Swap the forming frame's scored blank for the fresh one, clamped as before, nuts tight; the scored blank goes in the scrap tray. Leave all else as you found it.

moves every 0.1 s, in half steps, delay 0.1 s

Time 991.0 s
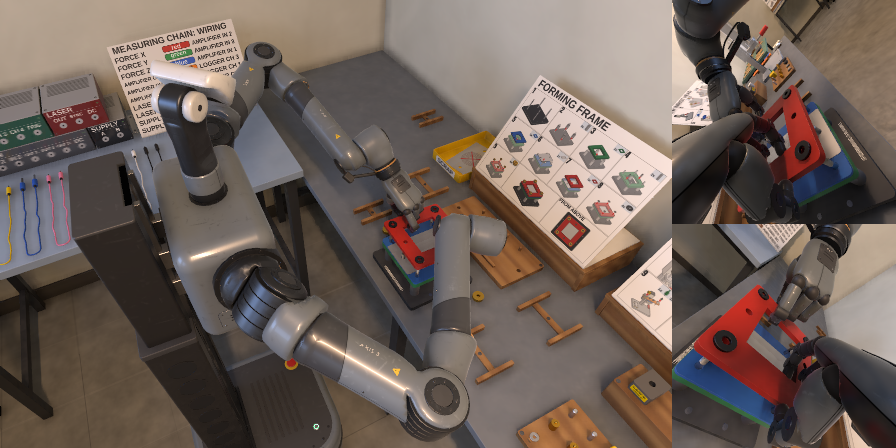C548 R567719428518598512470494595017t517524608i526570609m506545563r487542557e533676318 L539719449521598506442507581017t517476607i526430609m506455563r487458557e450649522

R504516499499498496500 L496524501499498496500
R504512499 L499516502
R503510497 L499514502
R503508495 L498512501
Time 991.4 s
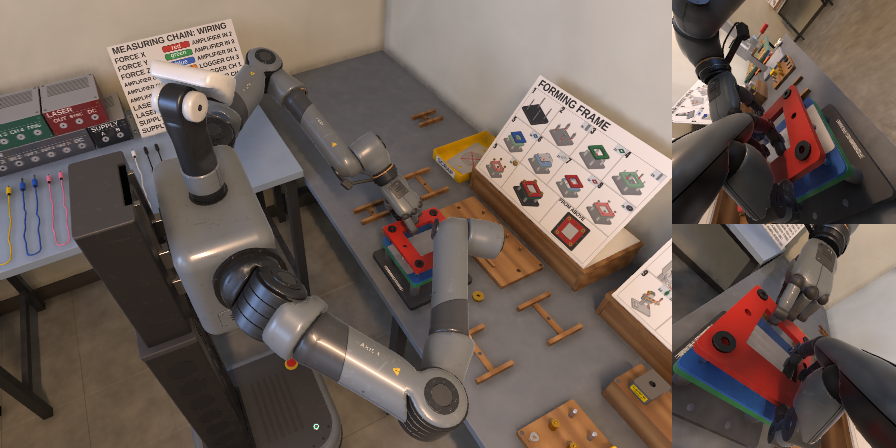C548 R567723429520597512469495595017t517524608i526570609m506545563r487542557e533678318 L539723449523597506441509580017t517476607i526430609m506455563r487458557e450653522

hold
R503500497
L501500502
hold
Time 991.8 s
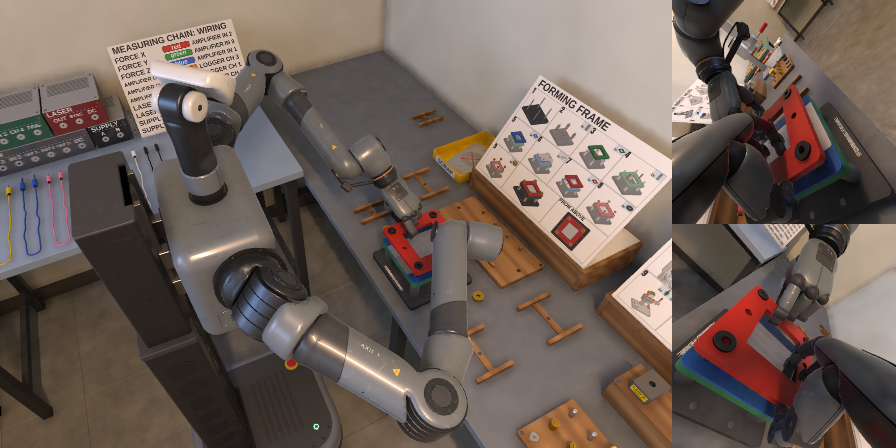C548 R567725429520597512469495595017t517524608i526570609m506545563r487542557e533679318 L539725449523597506441509580017t517476607i526430609m506455563r487458557e450654522

hold
R503504497501498498500 L498506501502500499500t503489497i499516493r500499499
R504510499 L498514501
R503514497 L499516502
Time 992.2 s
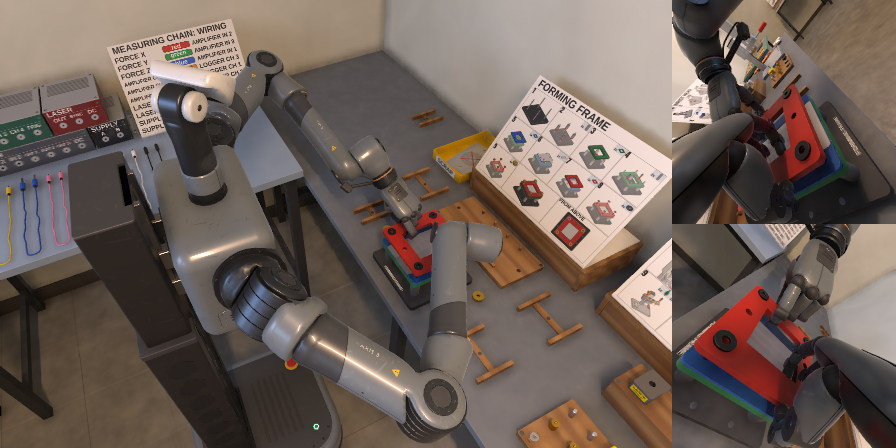C548 R567726429521597513468494595017t517524608i526570609m506545563r487542557e533679318 L539726449524597507441508581017t517476607i526430609m506455563r486457557e450655522

R503514497 L499516502
R503512497 L498516501
R503510497 L498514501
R503506497 L499508502
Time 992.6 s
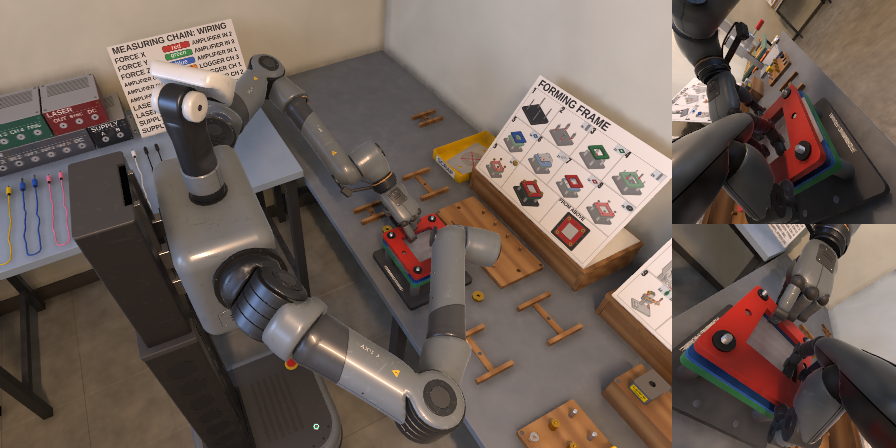C548 R567729429521597513468494595017t517524607i526570609m506545563r487542557e533680318 L539729449524597507441508581017t517476608i526430609m506455563r486457556e450657522

hold
L501508502
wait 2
R503496497 L501500502
R503490497 L499494502
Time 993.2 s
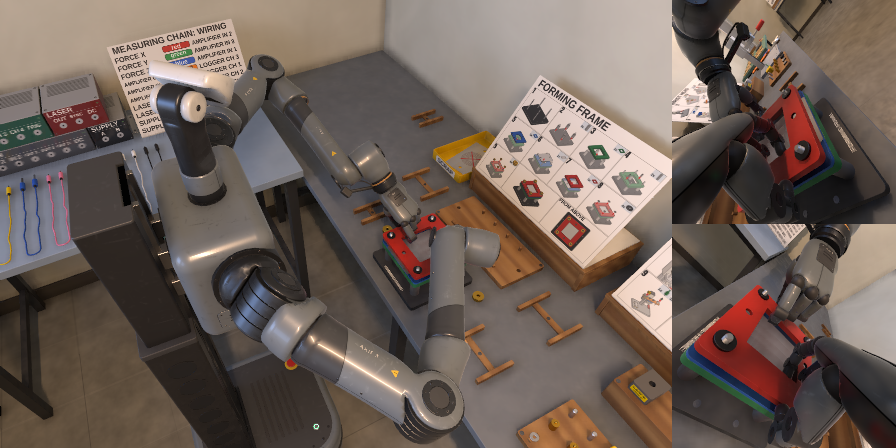C548 R567729429521597513469494595017t517524607i526570609m506545563r487542557e532681318 L539729449524597507441509581017t517476607i526430609m506455563r486457556e450658522

R505492497 L501494502
R503498497 L499500502
R503504497 L499506502
R503506497 L501510502
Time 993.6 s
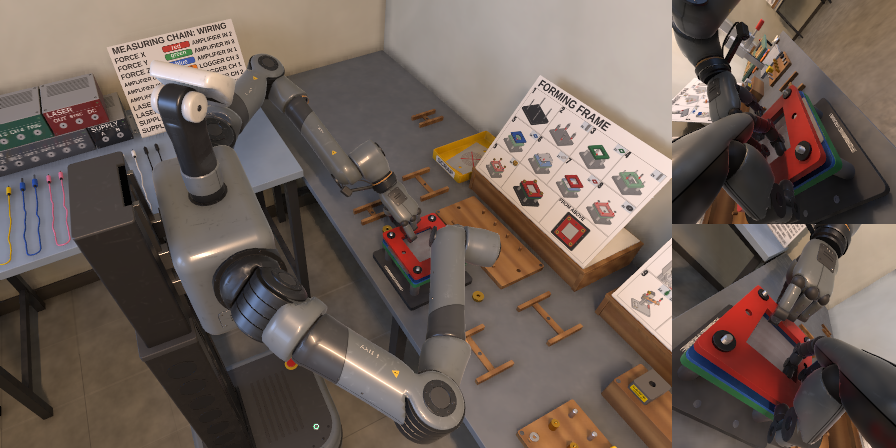C548 R567729429521597513468494595017t517524607i526570609m506545563r487542557e532681318 L539729449524597507441508581017t517476608i526430609m506455563r486457556e450657522

R505504497
hold
hold
R505496497 L501500502
R505490497 L501494502
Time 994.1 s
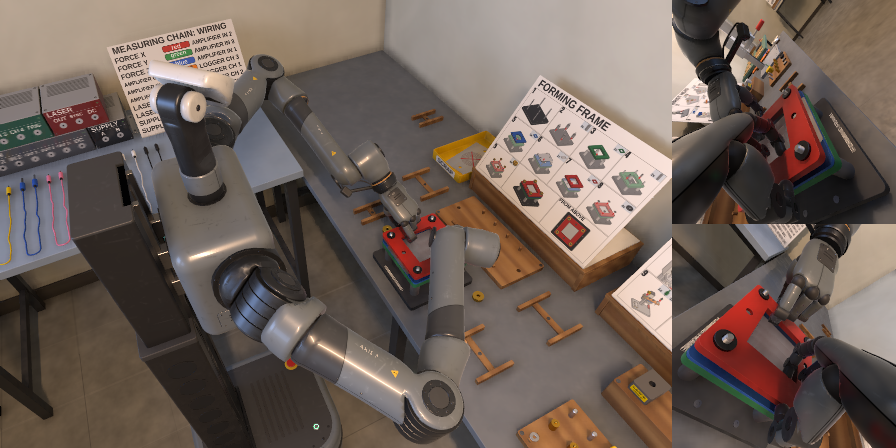C548 R567729429521597513468494595017t517524607i526570609m506545563r487542557e532681318 L539729449524597507441509581017t517476607i526430609m506455563r486457556e450658522

R505492497 L500496500
R503498497 L498502501
R503504497 L498508501
R503506497 L501510502
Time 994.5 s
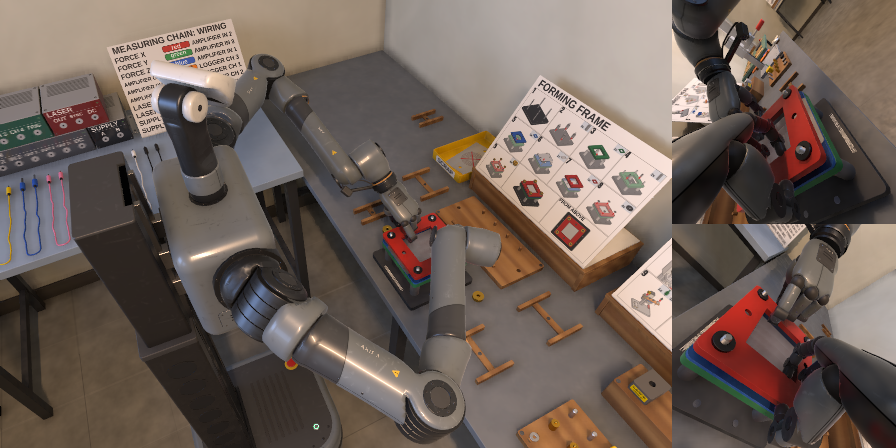C548 R567729429521597513468494595017t517524607i526570609m506545563r487542557e532681318 L539729449524597507441508581017t517476608i526430609m506455563r486457556e450657522

hold
R503498497
hold
hold
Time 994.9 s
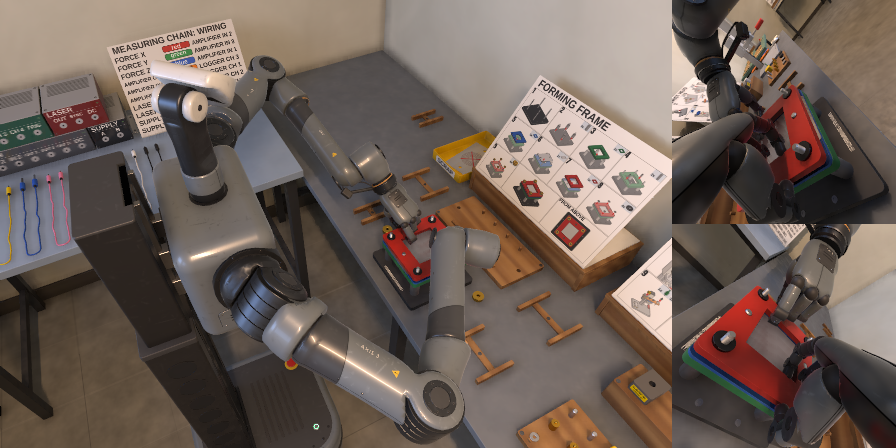C548 R567730429521597513468494595017t517524607i526570609m506545563r487542557e532681318 L539730449524597507441508581017t517476608i526430609m506455563r486457556e450658522

R503500497 L498504501
R503504497 L498508501
R503506497 L501508502
R503506497t500508498i499489496r500501500 L501508502t501492498i499512495
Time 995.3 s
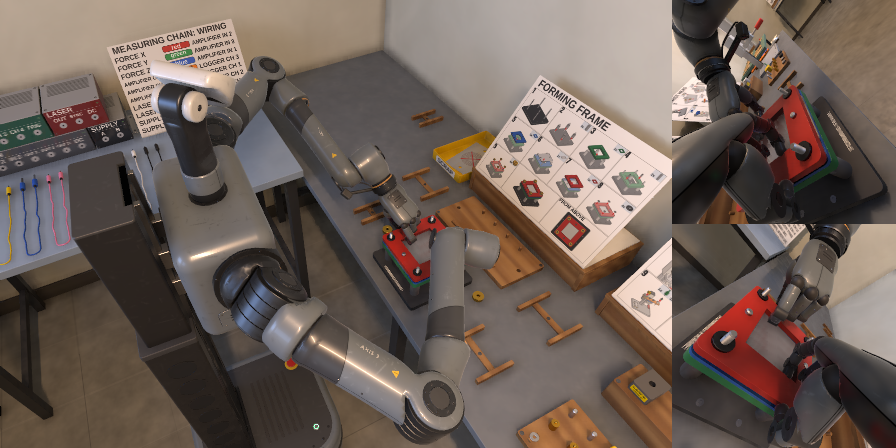C548 R567731429521597513468494595017t517524607i526570609m506545563r487542557e532681318 L539731449524597507441508580017t517476608i526430609m506455563r486457556e451659522

Rt500503499i500496499 Lt501497499i500504498
R503502497t500499500i500501500r500499500 L499502502t500501500i500499500
R503500497t500499500i500501500r500499500 L500500500t500502500i500499500
R503494497t500498500i500502500 L500494500t500503500i500499500
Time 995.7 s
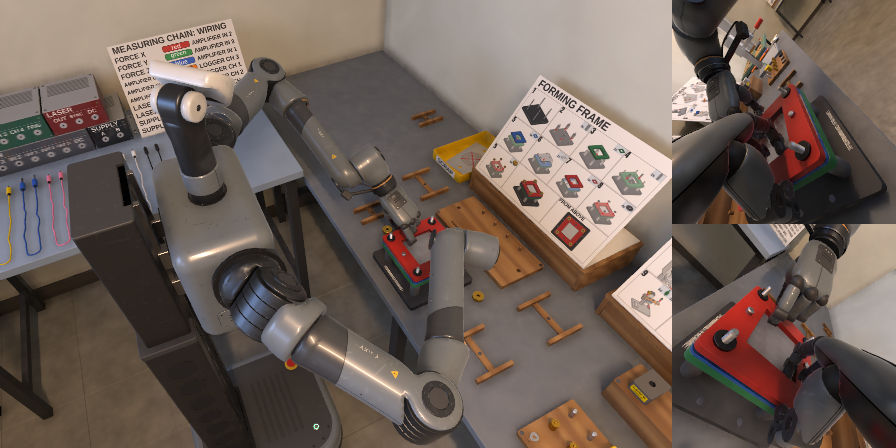C548 R567731429521597513468494595018t517523607i526571609m506545563r487542557e532682318 L539732449524597507441509580018t517476608i526428609m506455563r486457556e450659522

R501480498t500497500i500502500e502498499 L499476502t500503500i500499500e498476501
R503464495500502500500t500494500i500504500m500500502r500500502e505482495 L497460505500498500500t500506500i500496499m500500502r500501502e495464503
R509454481499512504500t500492502i500507502m500499506r500499505 L493456514497484503500t500508502i500493501m500501505r500501505
R518452466498520509500i500505502m500500506r500498506 L486460526493470504500m500502507r500501505
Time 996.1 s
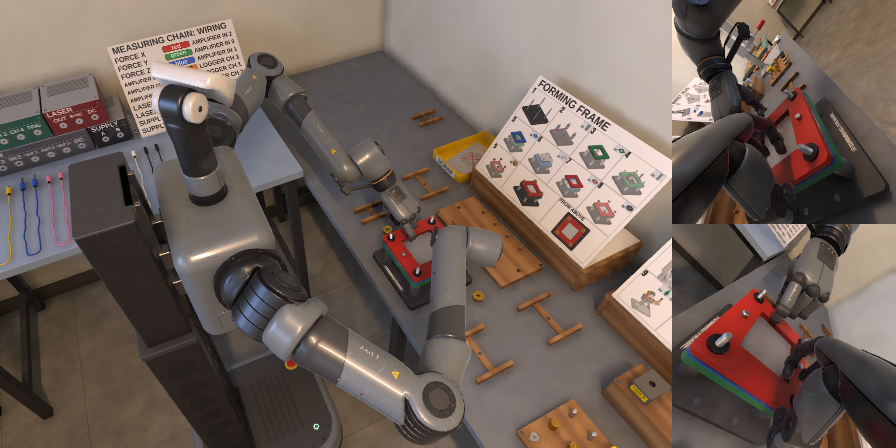C548 R568727428521597512469494595023t517520607i527575609m506545564r487542557e532680318 L539727450524597507441508580024t517480608i526426609m506455564r486457557e449655522

R522464459497526511500m500500506r500499506 L481470538491458506500m500501507r500501505
R522478459496526509500m500500505r500500505 L478478543491454506500m500500506r500501505
R519486464498520507500m500499505 L482484540493460506500r500501504
R512492476500514506500 L487490530495470505500r500501503
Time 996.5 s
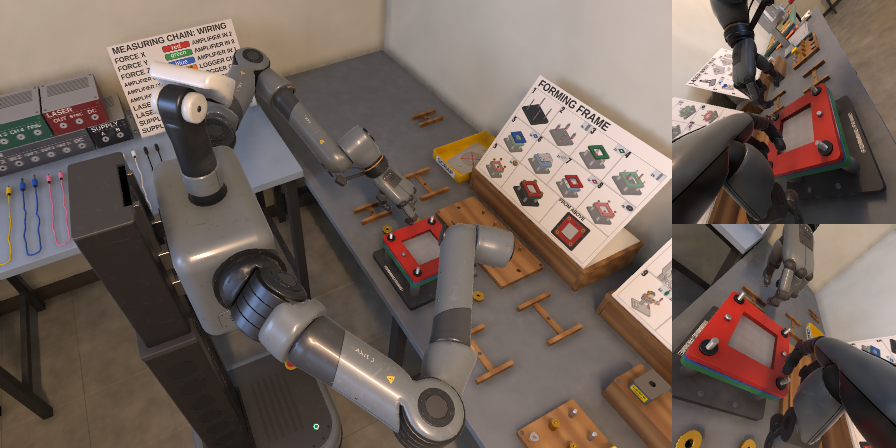C548 R572719419516598507487495599032t517514609i527580611m506544572r487540565e531674312 L535720457517598508420509559032t517487610i527420611m506457573r487459564e440653524

R507496488499508504500 L493496514497484503500m500500501
L499498504r500500501
hold
hold
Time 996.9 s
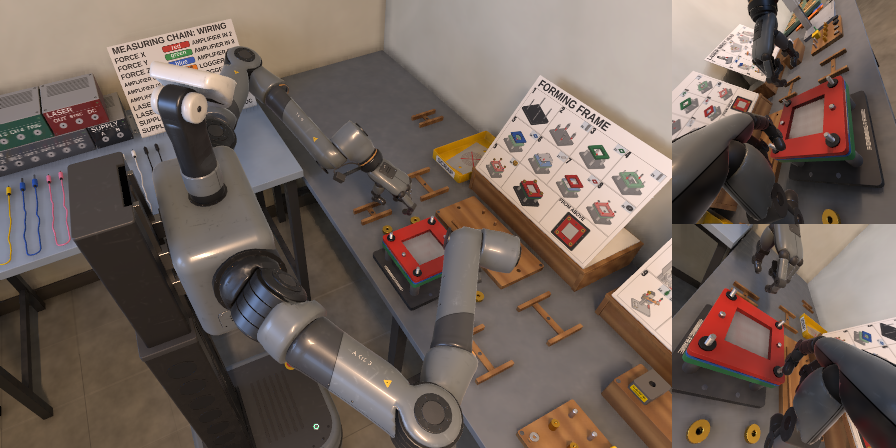C548 R574718416513599506494495600031t517514609i527580611m506543575r487540566e530673310 L533719461514599507412509547032t517487610i527420611m506457575r487460566e436653525

hold
Lt500502503i500497505m500500504r500500501
Lt500508510i501489512m500494523r500501513
Lt500518513i502480513m500471543r500492537
Lt500521509i501482507m500448542r497456551
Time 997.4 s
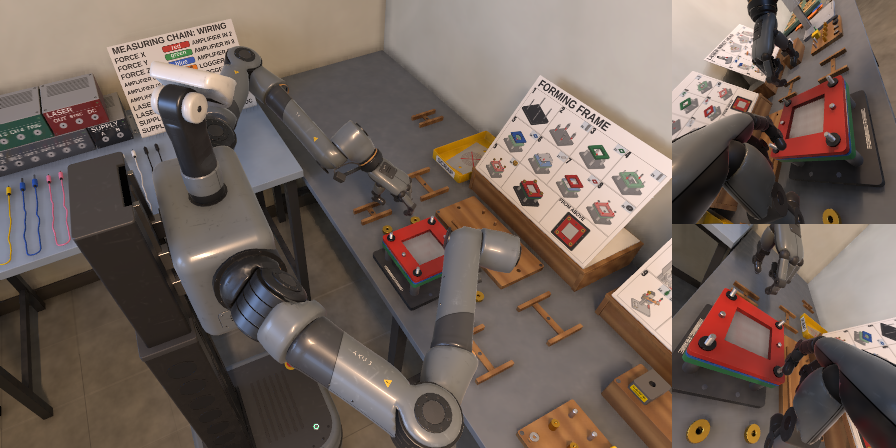C548 R574718416513599506493495600031t517514609i527580611m506543575r487540566e530673310 L533719461514599507412509548038t517490614i527415618m506457583r487461571e437653525

Lt501517502i501488500m500449524r495439538
Lm500465506r496450515
Lm500483499r498474500
Lm500493499r499488498
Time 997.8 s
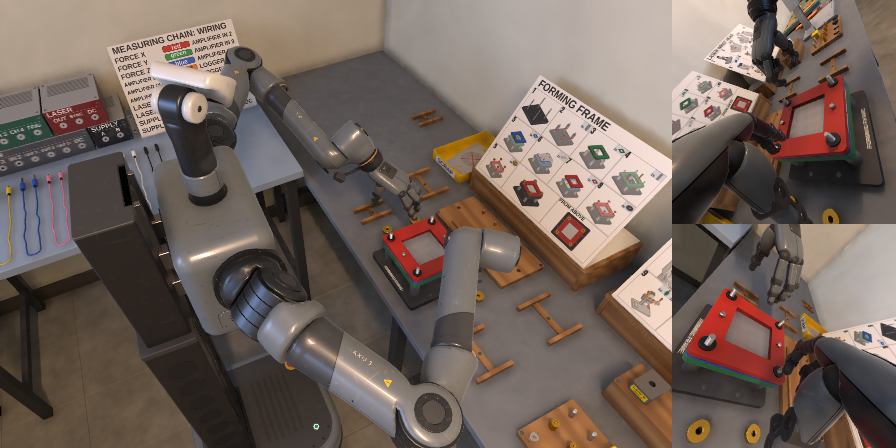C548 R574718416513599506493495600031t517514609i527580611m506543575r487540566e530673310 L533719461514599507412509548096t517512622i529395624m506400626r483405623e437653525

hold
Rt500498503i500503504m500500504r500500501
Rt500491510i501511511m500506522r500499513
Rt500482513i502520512m500529543r500511539
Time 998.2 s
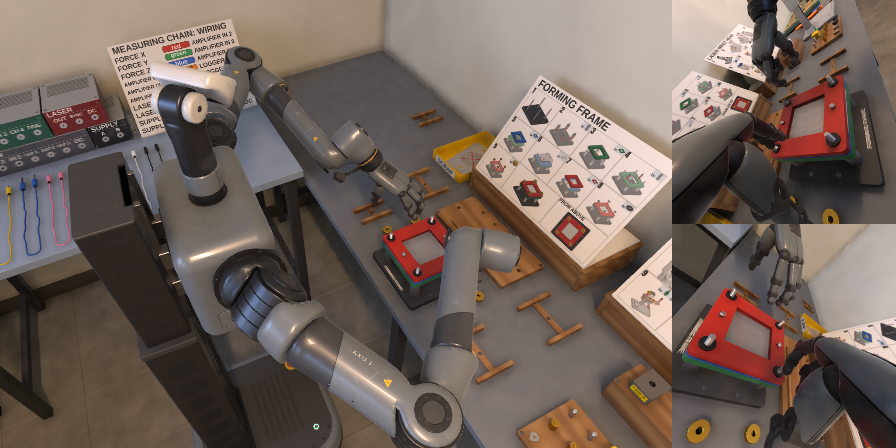C548 R574718416513599506493495600032t517513610i527581612m506543576r487540567e530673310 L533719461514599507413509548096t517513622i529395624m506393625r482393621e437653525

Rt500479509i502518507m500552542r497547552
Rt500484502i501513501m500551524r495564537
Rm500535506r496546514
Rt500496499m500517500r498525499
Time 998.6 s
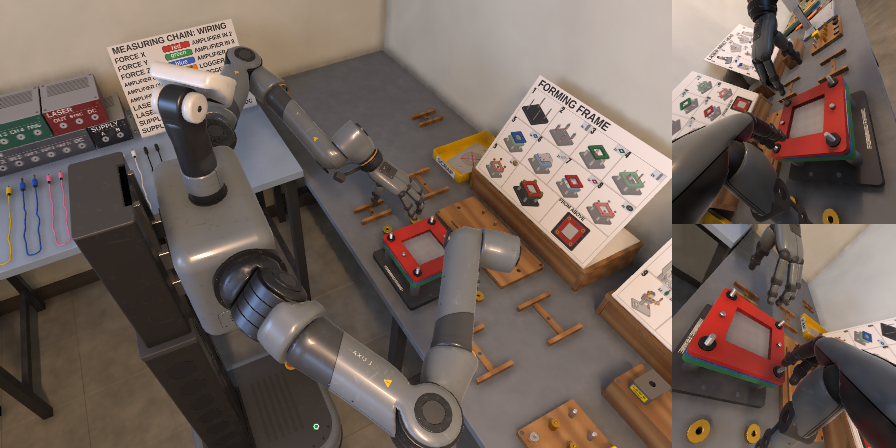C548 R574718416513599506493495600090t517491623i529604624m506590625r484581622e530673310 L533719461514599507413509548096t517513622i529395624m506393625r482393621e437653525

Rr499510498
hold
hold
R488500487499506502500t501503501i500497501m500497500r500497500 L517500516499490502500t500498501i500503501m500503500r500502500
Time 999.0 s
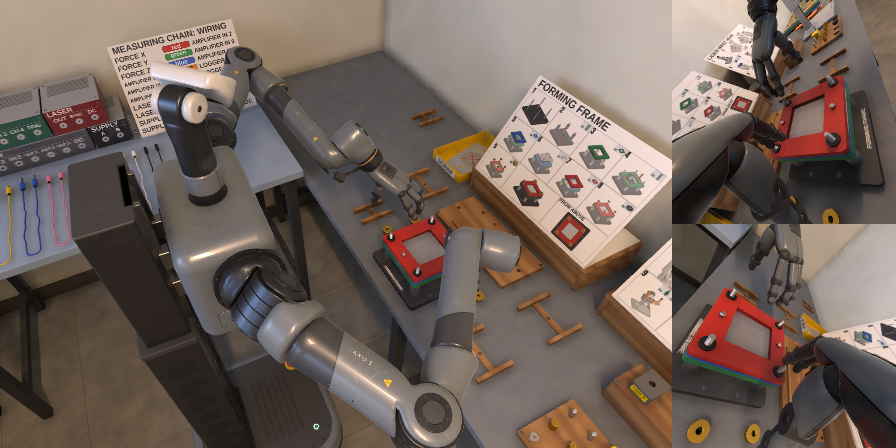C548 R574718416513599506493495600096t516487622i529606623m506607625r482606621e530673310 L533719461514599507412509548096t517513622i529395624m506393625r482393621e437653525

R478500471499512504500t500507502i499493502m500492500r501492500 L538500533497480503500t500493502i499507501m500508500r501507500
R474504464499516504500t500511502i499489501m500489500r501488500 L551498544495474503500t500489502i499511501m500512500r501511500
R473508462498518507500t500513501i499487500m500489500r501488500 L557500551495470505500t499487501i499509499m500512500r501511500
R477514467498520509500t500512500i499490499m500489500r501488500 L555508550495468505500m500512500r501511500e532506496
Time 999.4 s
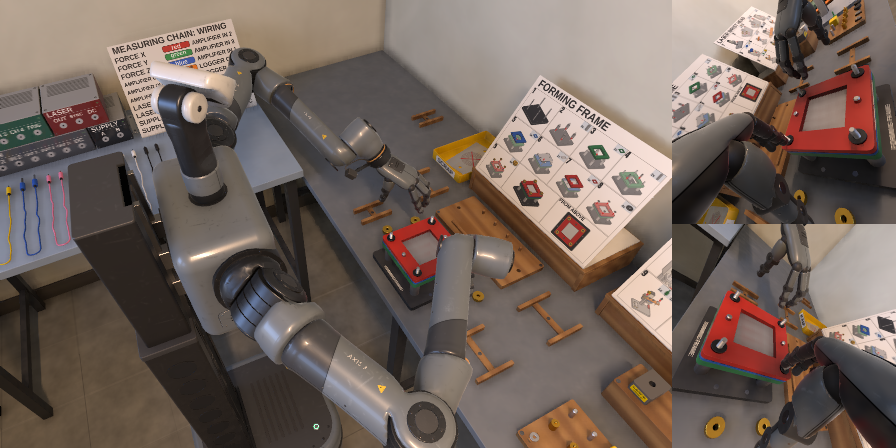C548 R570718411512599504501495600089t517494624i528598625m506599625r483598621e526670305 L540719467510599506407508536088t517507623i528404626m506401625r483401621e440654525

R480524472498520509500t500510500i499490500m500488500r501489500 L548520541495468503500i499506499m500512500r501511500e533514493
R484544479496520509500t500505500i499495500m500490500r500495500 L535536530495468503500m500505500r500505500
R490562484496520509500t500505500i499495500m500495500r500495500 L520550520495466505500t500497498i499505500m500505500r500505500
R494566493498518507500i500495500m500496500r500496500 L509562510495466505500t500492499i500505500m500504500r500505500
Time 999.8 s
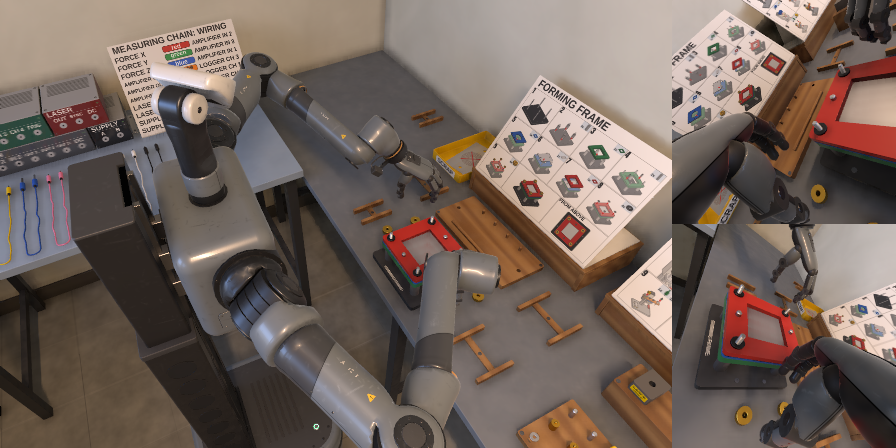C548 R565724404505600501517498599062t517507624i527585625m506585625r484585621e521669299 L550723476505600504401504512066t517497624i527413625m506415625r484414621e447657523

R499562498499516504500t500503500m500497500 L503568503495468503500t500490500i500505500m500505500
R500550500499514504500t500503500r500498500 L500560500497474503500t500495500i500505500r500504500
R500534500499508502500t500499500e502512506 L500540500499482502500i500501500m500501500
R498516501501504502500t500505500i500496500m500498500 L500520500498490501500t501492499i500505499m500503499
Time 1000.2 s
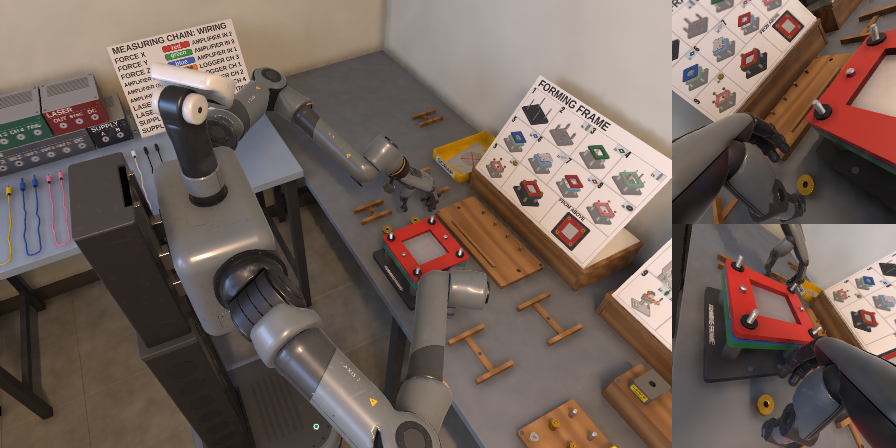C548 R565737404501600500529500596054t517511624i527581625m506581625r484581621e520675300 L551737477500600501401500489052t517488624i527419625m506420625r484419621e451667521

R500502500t500501500i500499500m500499500 Lt500499500i500501500m500501500
R499500498500500500500t500504500i500498500m500498500 Lm500499500
R500500500t500501500i500502500m500501500
R500502500t500502500i500498500m500497500r500497500 L500502500t500497500i500503500m500503500r500503500
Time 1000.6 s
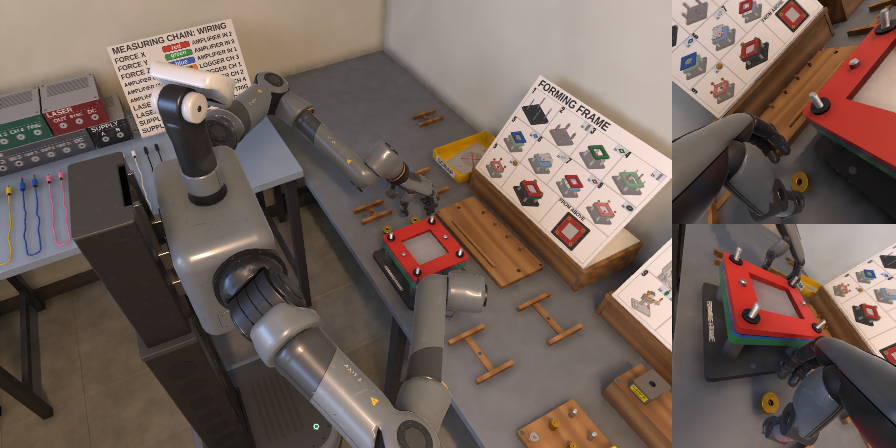C548 R564739404500600500531500595049t517513624i526578625m506579625r484580621e520675300 L551739477500600500401500484048t517486623i526421625m506421624r484420621e452669521

R502514499m500499500r500496500 L498514501i500502500m500502500
R502528499t500506499i500496499m500497499r500495500 L496528501t500498500i500502500
R502532501t500504500i500498500m500497500r500497500 L498532501t500499500i500501500r500503500
R501532502t500503500i500498500m500498500 L498532499t500495500i500504500m500502500
